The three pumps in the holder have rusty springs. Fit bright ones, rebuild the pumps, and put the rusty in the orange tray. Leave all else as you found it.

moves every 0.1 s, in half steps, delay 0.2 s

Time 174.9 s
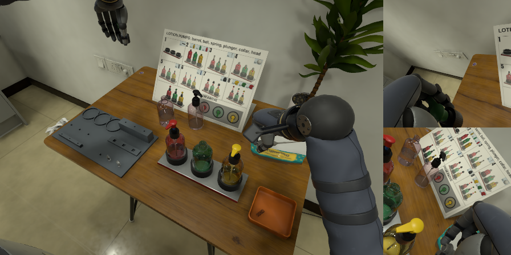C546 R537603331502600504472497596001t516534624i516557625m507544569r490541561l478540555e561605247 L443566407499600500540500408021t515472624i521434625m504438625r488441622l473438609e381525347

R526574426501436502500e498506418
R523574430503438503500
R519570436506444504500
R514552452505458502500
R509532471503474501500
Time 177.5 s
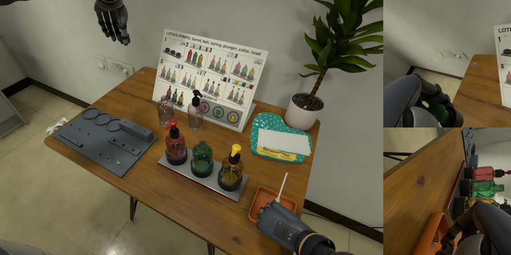C546 R546640302526577558411496545001t516535624i516557625m507544569r490541561l478540555e537616191 L443566407499600500540500408021t517472625i521434625m504438625r488441622l473438609e381525347

R533498497497462497500
R530506493512462493500
R521512492524472491500
R511512494533484492500
R504512494537494495500
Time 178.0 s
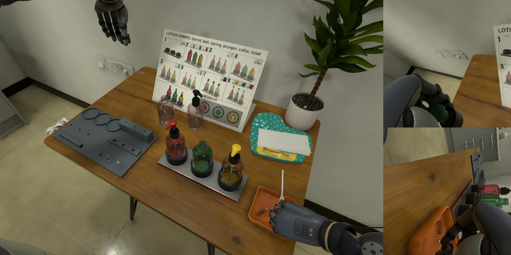C546 R553639301511579560402500518001t516535624i516557625m507544569r490541561l478540555e549610197 L443566407499600500540500408021t516472624i521434625m504438625r488441622l473438609e381525347

R501510496535500496500
R501510496530502495500
R499508498525500497500
R500504500515500499500
R500502500506500500500
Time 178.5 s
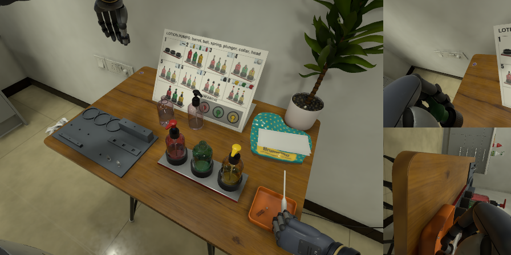C546 R554641300511557582401502512001t516535624i516557625m507544569r490541561l478540555e537618192 L443566407499600500540500408021t516472624i521434625m504438625r488441622l473438609e381525347

R501496502
R499490504496500499500
R500478513487500500500
R499466520479500501500
R492454524467500503500
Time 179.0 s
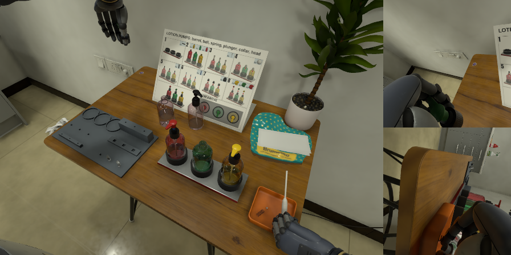C546 R554641301511552585401501512001t516535624i516557625m507544569r490541561l478540555e535619193 L443566407499600500540500408021t516472624i521434625m504438625r488441622l473438609e381525347

R487448522457500505500
R483446519451498505500
R483452517451498505500
R487464511463500503500
R492478507475502503500
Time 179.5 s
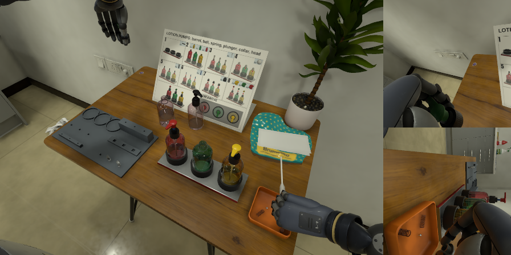C546 R551630306508576564401502510001t516535624i516557625m507544569r490541561l478540555e554608202 L443566407499600500540500408021t516472624i521434625m504438625r488441622l473438609e381525347

R494488502
hold
hold
hold
R496504495498504501500
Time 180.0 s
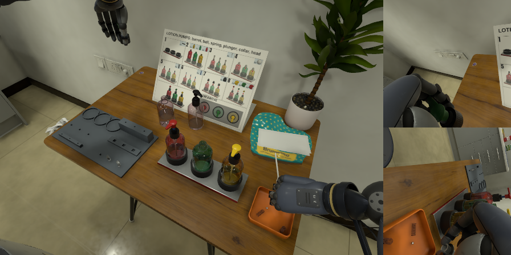C546 R549625307507588547401502511001t516535624i516557625m507544569r490541561l478540555e563601210 L443566407499600500540500408021t516472624i521434625m504438625r488441622l473438609e381525347

R493508488494510502500
R487516477489520504500
R484524468486528507500
R482528462484534508500
R479530461482536509500
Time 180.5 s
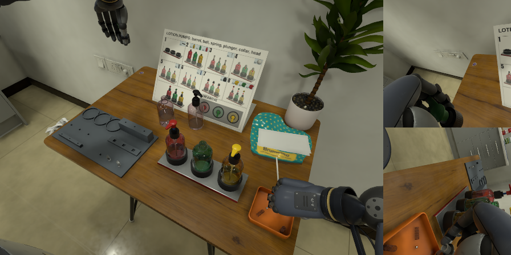C546 R548627304509590543402501518001t516535624i516557625m507544569r490541561l478540555e562601207 L443566407499600500540500408021t516472624i521434625m504438625r488441622l473438609e381525347

R481530464484532508500
R485528471485524505500
R491526482491514503500
R495524493496508501500
R499520498
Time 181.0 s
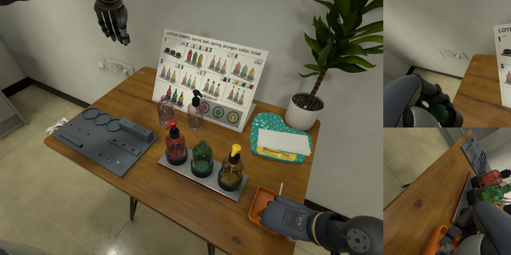C546 R543635294513596526411499545001t516535624i516557625m507544569r490541561l478540555e557602197 L443566407499600500540500408021t516472624i521434625m504438625r488441622l473438609e381525347

R499518498
R499514498
R500508500t500503500i500497500
Rt500501500i500499500
Rt500499500i500501500
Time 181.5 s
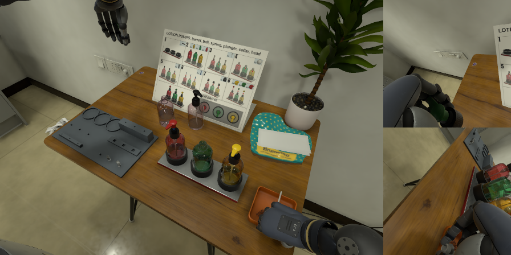C546 R543640293513596524413500549001t516535624i516557625m507544569r490541561l478540555e554604195 L443566407499600500540500408021t516472624i521434625m504438625r488441622l473438609e381525347

R500500500t500498499i500502499
Rt500497500i500503500
Rt500496500i499505500
Rt500492500i499510500m500500502r500500502l500500502
Rt500493500r500499503l501499503
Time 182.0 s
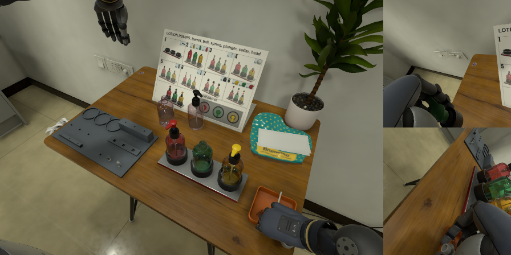C546 R543641293513596524413500549004t516532624i516559625m507544568r490541561l478540555e554604195 L443566407499600500540500408021t516472624i521434625m504438625r488441622l473438609e381525347

Rt500495500i500506500m500500502r500499504
Rm500500502l501499502 Lt501481494m501503499
Ri500501500m499500502r500500502l500500502
R501498502t500499500m499500502
R501496504m500500502r500500501
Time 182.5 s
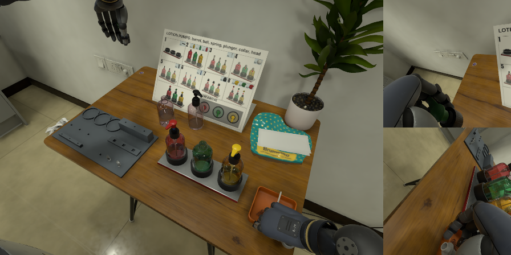C546 R543641293513596524413500549017t515525624i515569625m507544571r490540564l479539558e554604195 L443566407499600500540500408021t515472624i521434625m504438625r488441622l473438609e381525347

R503494508496500501500m500500502
R506492511493500505500
R511492517488498507500
R513494523484498508500
R511496519486498507500
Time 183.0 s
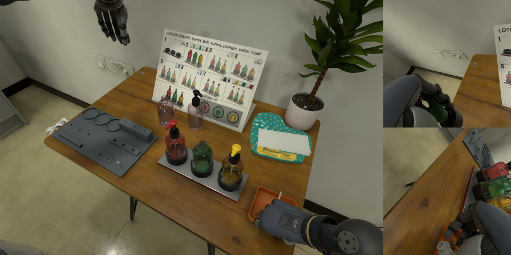C546 R544639294512597522413500548018t515524624i515570625m506544574r490540566l478539560e557603198 L443566407499600500540500408021t515472624i521434625m505437626r488441622l473438609e381525347

R507498512489500506500
hold
hold
hold
hold
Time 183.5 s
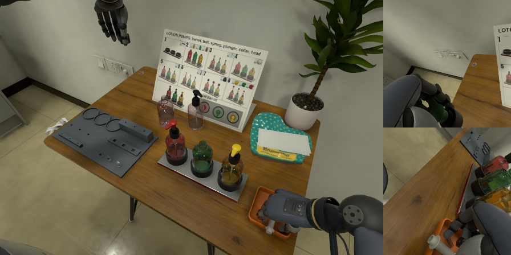C546 R546639298506599511412500548018t515524624i515570625m506544574r490540566l478539560e561602207 L443566407499600500540500408021t515472624i521434625m505437626r488441622l473438609e381525347

R500504500500504500500t500502500i500497500
R498506501500506500500t500503500i500496500
R498506501500506500500t500500501i500499500
R500504500500502500500t500503500i500497499m500500499r500500499l501500499 Lt503481494
Rt500501500i500499500m500500501r500500501l501500500
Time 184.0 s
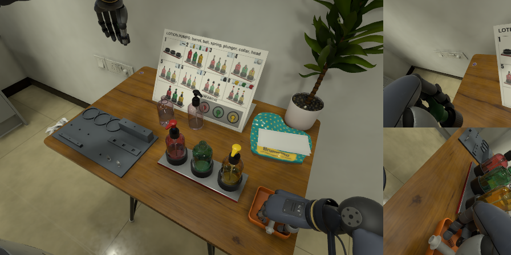C546 R546639298506599511414500550015t515526624i515568625m506544574r490540566l478539560e561602206 L443566407499600500540500408021t515472624i521434625m505437626r488441622l473438609e381525347

Rt500502500i500498500m500499500r500501500
Rt500503500i500497500m500500498r500501498l500500498
Ri500497500m500501500r501500500l500499500
Rt500504500i500497500m500501501r500499501l500500501
Rt500504500i500497500m500500502l500500501
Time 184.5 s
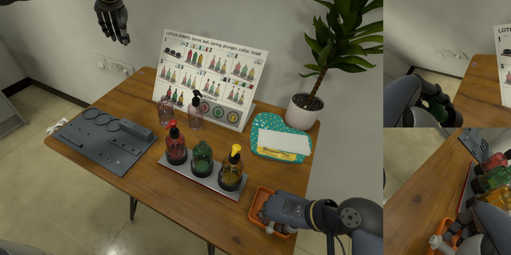C546 R546640298506599511414500551011t516528624i516565625m506543573r490541565l479539558e561602206 L443566407499600500540500408021t515472624i521434625m505437626r488441622l473438609e381525347

Rt499503500i500497500
Rt499503500i500497500
Rt500503500i500497500
Rt500504500i500496500
Rt500504500i500496500
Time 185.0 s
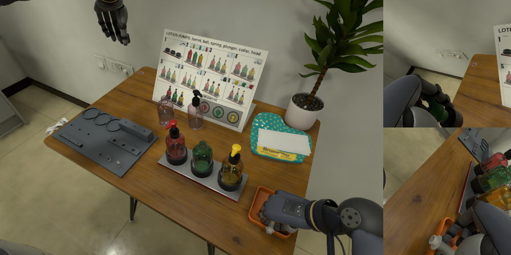C546 R546640298506599511414500551004t515533624i516561625m506543575r490540566l478539560e561602206 L443566407499600500540500408021t515472624i521434625m505437626r488441622l473438609e381525347

Rt500501500i500499500
Rt501504498i501496498m500500497r500501498l501500498
Rr500500497
Rt501506499i501494499m500500497r500500497l501500497
Rt500506499m500500497r500500497
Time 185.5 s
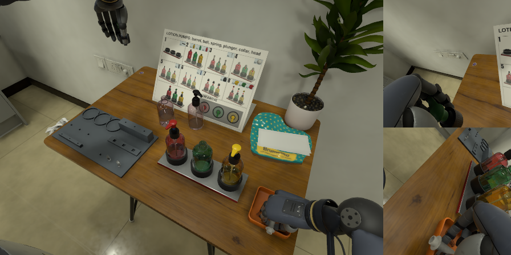C546 R546640298506599511414500551002t515535624i516559625m506544573r490540565l479539559e561602206 L443566407499600500540500408021t515472624i521434625m505437626r488441622l473438609e381525347

Rm500500497l500501498
Rt500504499i500496499
Rt500501499i500499499m500500501r500500501l500500501
Rt500499500i500501500m500500502
Rt500498500i500502500 Lt504481494
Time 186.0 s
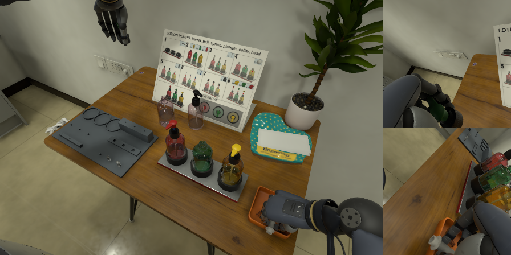C546 R546640298506599511414500551001t515535624i516559626m506544569r490540562l479540556e561602206 L443566407499600500540500408021t515472624i521434625m505437626r488441622l473438609e381525347

Rt501497500i500504500
hold
Rt500498500m500500501r500500501
Rm500500502r500500502l500500501
Rl500500502
